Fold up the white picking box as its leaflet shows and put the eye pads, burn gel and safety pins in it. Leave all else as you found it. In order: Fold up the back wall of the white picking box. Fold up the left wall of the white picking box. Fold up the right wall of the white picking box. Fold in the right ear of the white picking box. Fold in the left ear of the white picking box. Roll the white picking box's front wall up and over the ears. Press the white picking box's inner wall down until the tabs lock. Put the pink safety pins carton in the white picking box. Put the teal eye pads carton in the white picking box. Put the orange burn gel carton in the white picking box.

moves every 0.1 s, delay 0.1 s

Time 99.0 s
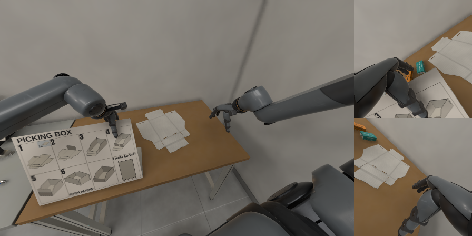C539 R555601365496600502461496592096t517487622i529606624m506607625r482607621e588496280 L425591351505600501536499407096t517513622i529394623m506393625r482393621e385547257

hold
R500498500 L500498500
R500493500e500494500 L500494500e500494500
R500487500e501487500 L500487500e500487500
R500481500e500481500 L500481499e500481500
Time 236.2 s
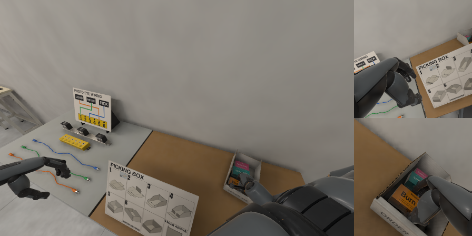C539 R588683322499600505547496588050t517513624i526579625m506580625r485579621e618557284 L402597293529595491469500405043t517483623i526424625m506424624r485423621e385532186

Rt500498499m500504499
hold
Rm500502500
Rt499498500
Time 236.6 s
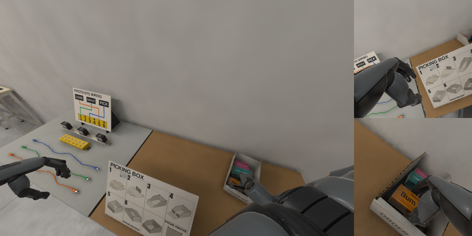C539 R588683322499600505547496588051t516513623i527580625m506581624r484580621e618557284 L402597293529595491469501405043t517483623i526424625m506424624r485423621e385532186

hold
Rt499497500
hold
hold
R501500500
hold
R501499500t500498500
Rm500501501
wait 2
R500479500
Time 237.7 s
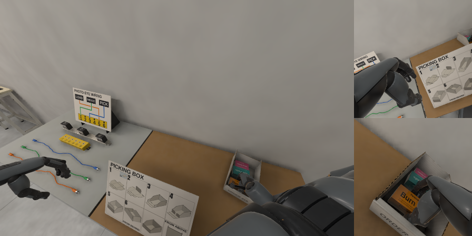C539 R589683322499600505547496588051t516512623i527580625m506581625r484580621e618556284 L402597293529595491469501405043t517483623i526424625m506424624r485423621e385532186

R500458501t501499501
R499451501t501500500m500499499
R495454503500498500500t500499500i500504500m500502499r500503500
R485461510500490500500
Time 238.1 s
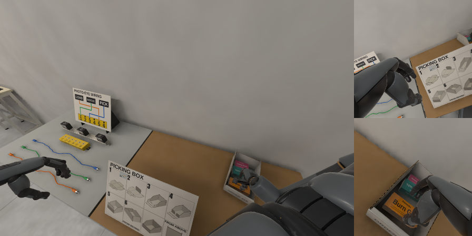C539 R588664322499600505546496589053t517511624i527581625m506581625r484581621e612534290 L402597293528595491469500405043t517483623i526424625m506424624r485423621e385532186

R475468518500481500500t500498500m500503500r500503500
R468473522499477500500t500495500i500505500m500505500r500505500
R465475523499476500500t500498500i500502500m500502500r500503500
R463474524500476500500t500493500i501506500m500507500r499507500
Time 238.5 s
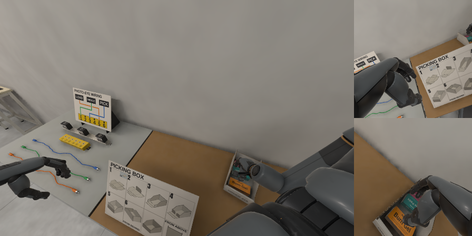C539 R575651331498600504515496599062t517508624i527586625m506586624r484586621e604521293 L402597293528595491469500405043t517483623i526424625m506424624r485423621e385532186

R464473525500476500500t500498500i500502500m500502500r500502500
R463473524500476501500t500493500i501507500m500507500r499507500
R465474521500478501500t500494500i501506500m500506500
R479484513500487500500m500505500
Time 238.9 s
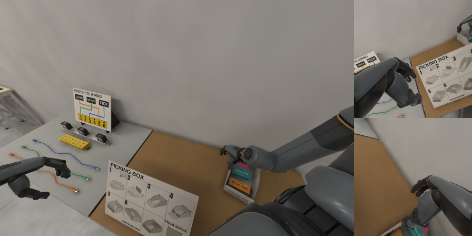C539 R560639341497600503480496598075t517501624i528593625m506593625r483593621e600513293 L402597293529595491469500405043t517483623i526424625m506424624r485423621e385532186

Rr500502500
R500500500
R500500500500500501500
hold
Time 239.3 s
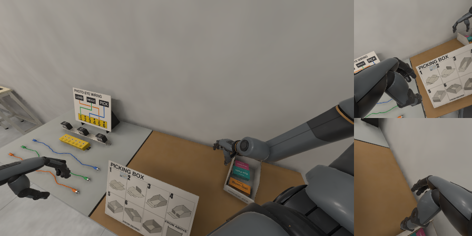C539 R559638342497600503476496597079t517499624i528594625m506595624r483595621e599512293 L402597293529595491469500405043t517483623i526424625m506424624r485423621e385532186

hold
hold
hold
hold
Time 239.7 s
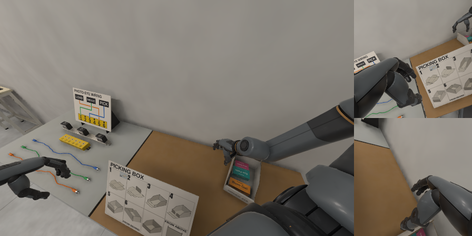C539 R559638342496600503476496597079t517499624i528594625m506595624r483595621e600513293 L402597293529595491469501405043t517483623i526424625m506424624r485423621e385532186

hold
hold
hold
hold
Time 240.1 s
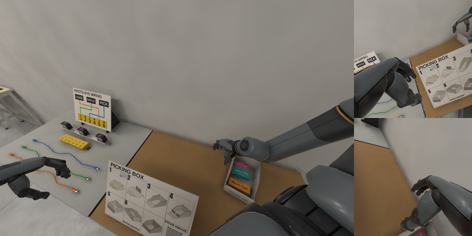C539 R559638342496600503476496597079t517499624i528594625m506595624r483595621e599513293 L402597293529595491469501405043t517483623i526424625m506424624r485423621e385532186

hold
hold
hold
hold
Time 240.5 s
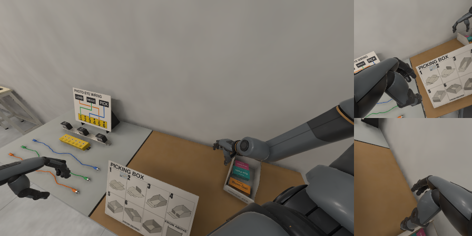C539 R559638342496600503476496597079t517499624i528594625m506595624r483595621e600513293 L402597293529595491469501405043t517483623i526424625m506424624r485423621e385532186

done
